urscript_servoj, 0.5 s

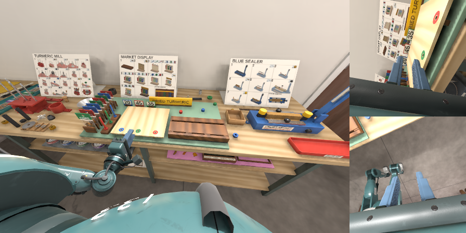R joints 127 70 -93 109 -66 115 -136, 358 -339 332, 0 0 -100, 0 -100 0, 35. L joints 32 73 -92 135 -55 -82 23, 389 291 81, 99 14 -9, -9 -1 -100, 20. Torso joints 355. Base. Head 14 42. Camera 110 21 489, 72 18 -67, 24 -97 0
servoj([2.2137, 1.2153, -1.6221, 1.8945, -1.1588, 2.0085, -2.3774]) # right
rq_move(175) # right
servoj([0.5554, 1.2700, -1.6029, 2.3624, -0.9549, -1.4376, 0.4066]) # left
rq_move(209) # left
set_torso([0.355])
set_base([0.000, 0.000, 0.0000])
set_head([0.2449, 0.7314])

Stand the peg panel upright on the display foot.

servoj([0.5455, 1.2368, -1.5991, 2.2999, -0.9242, -1.4042, 0.4309]) # left
set_head([0.2475, 0.7324])
